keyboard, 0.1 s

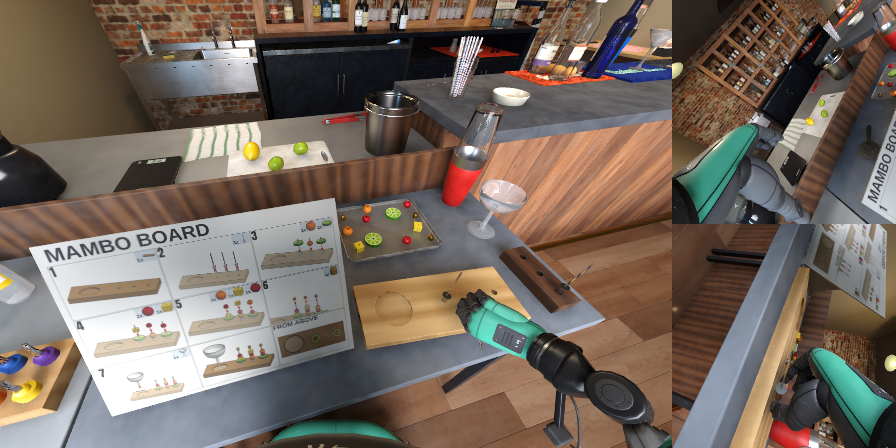R 293 478 240, 25 54 81, -96 1 29, 15, tips 15 26 124, 15 67 125, 6 44 75, -10 41 66, -21 39 59. L -422 59 217, -10 93 35, -28 31 -91, 96, tips 15 12 123, 21 -106 124, 4 -106 125, -13 -107 122, -28 -104 102. Base. Head 0 42. Camera 513, 0 70 71, 100 0 0

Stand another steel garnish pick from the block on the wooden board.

-
